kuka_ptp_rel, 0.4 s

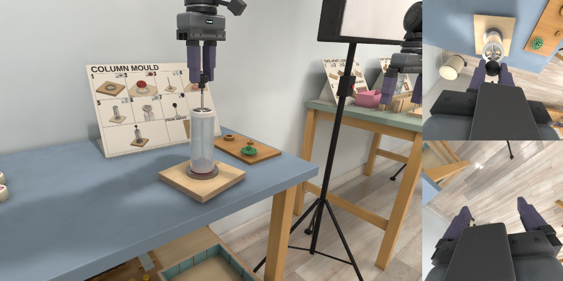R joints -30 8 -19 116 28 -85 -8, 238 -196 189, 0 0 -100, 0 -100 0, 94. L joints 16 81 -62 124 -53 -32 149, 221 375 261, 0 0 -100, 49 -87 0, 28. Torso joints 786. Base. Camera -340 463 320, 92 -18 -35, -19 -98 1

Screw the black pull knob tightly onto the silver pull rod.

R: PTP_REL {A1 -0.07, A2 0.01, A3 0.08, A4 0.06, A5 -0.02, A6 -0.01, A7 -0.05}
L: PTP_REL {A1 -0.37, A2 -0.97, A3 -0.32, A4 -1.17, A5 0.69, A6 -0.41, A7 -1.11}
L: GRIP(16.5)
